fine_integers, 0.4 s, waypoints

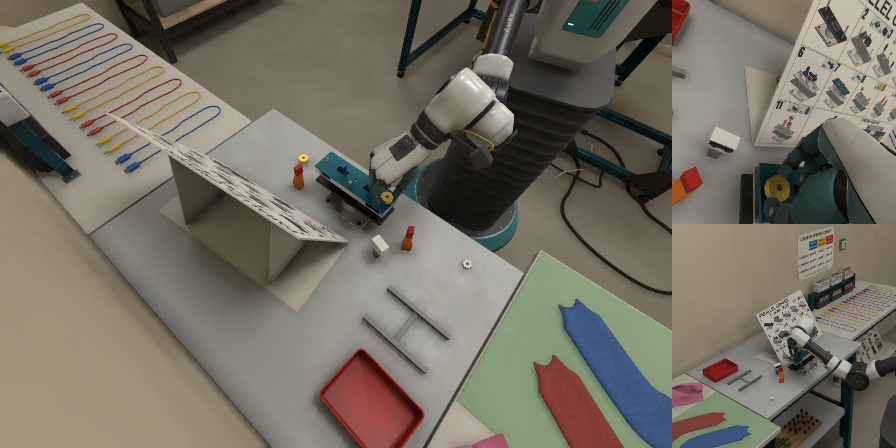R 660 -258 113, 0 1 -100, 74 -67 0, 11, tips 16 29 124, 15 66 125, 6 44 73, -10 40 65, -21 39 59. Base. Camera 1039 -203 630, -45 -20 -87, -44 90 2
66001,-25757,11350,-28686,-12673,-5,1075,1551,2883,12402,1535,6551,12507,640,4366,7335,-962,4023,6534,-2139,3915,5907,0,0,0

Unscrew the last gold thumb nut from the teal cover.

66001,-25757,11350,-19443,-24624,-15,0,1634,4239,12024,1757,5264,12164,644,4374,6912,-960,4058,6102,-2034,4016,5481,38,-16,3
